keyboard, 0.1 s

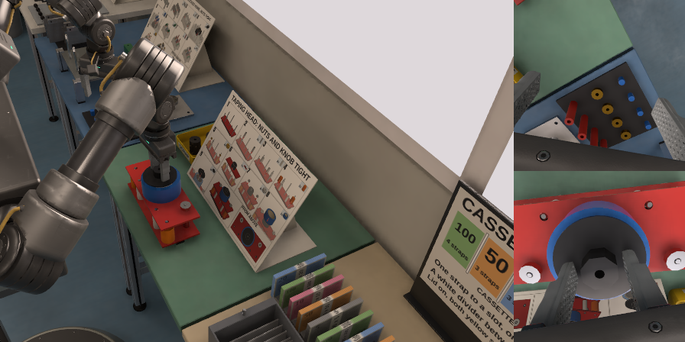R -201 909 1007, 0 100 0, -60 0 80, 45. L -376 832 1230, 0 100 0, -97 0 25, 110. Camera 1064, 4 66 75, 100 -6 0

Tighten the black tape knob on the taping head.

-
